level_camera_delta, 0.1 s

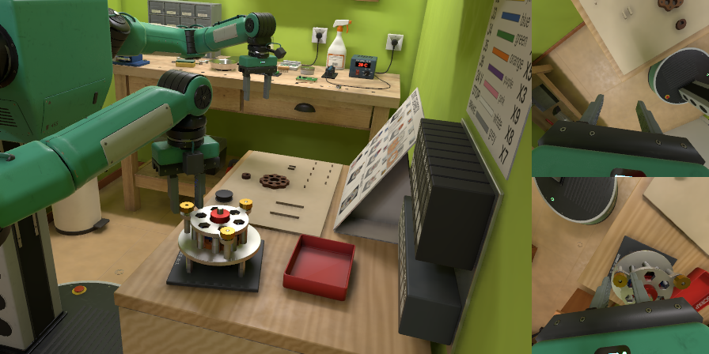R -124 383 721, 1 100 -1, 87 0 50, 36. L -10 320 1340, 0 100 0, -84 0 -54, 60. Camera 503, 2 41 91, 100 -6 0

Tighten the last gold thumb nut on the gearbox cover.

R500500500500469500500 L500500500
